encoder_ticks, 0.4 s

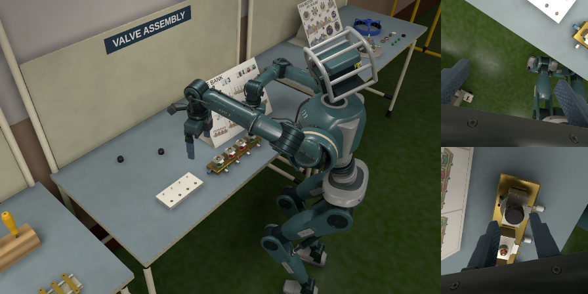R joints 85 27 -79 114 90 -100 168, 370 -59 923, 0 0 -100, -99 -15 0, 38. L joints -9 136 19 79 134 -102 6, 394 427 1188, 0 0 -100, 0 -100 0, 110. Torso joints 322. Base. Camera -59 1302 2039, 30 -69 -66, -92 -40 0
3018,2357,1153,3350,3073,909,3964,38,1944,3593,2267,2943,3572,883,2111,110,322,0,0,2048

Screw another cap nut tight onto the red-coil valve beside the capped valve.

3034,2356,1156,3347,3091,906,3965,38,1944,3595,2268,2938,3574,879,2109,110,320,0,0,2049
